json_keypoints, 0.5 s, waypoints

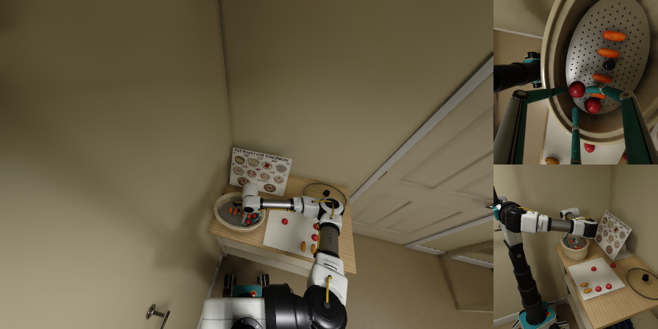R 445 -14 118, -13 2 -99, 83 -54 -12, 46, tips 0 -29 199, 26 15 199, -25 15 199. Base. Camera 51 -6 1195, 61 0 -79, 0 -100 0
{"arm": {"points": [460.4, -17.3, 236.7, 417.6, 3.5, 121.6, 472.9, -32.4, 113.8], "thumb": [0.0, -29.3, 198.8], "index": [25.7, 15.4, 199.4], "middle": [-25.3, 15.1, 199.1]}, "base": [0.0, 0.0, 0.000]}

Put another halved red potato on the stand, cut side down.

{"arm": {"points": [457.2, -95.7, 286.4, 411.8, -85.5, 170.6, 477.7, -101.2, 163.5], "thumb": [0.0, -30.4, 199.1], "index": [26.0, 15.5, 199.4], "middle": [-25.6, 15.2, 199.2]}, "base": [0.1, 0.0, 0.000]}
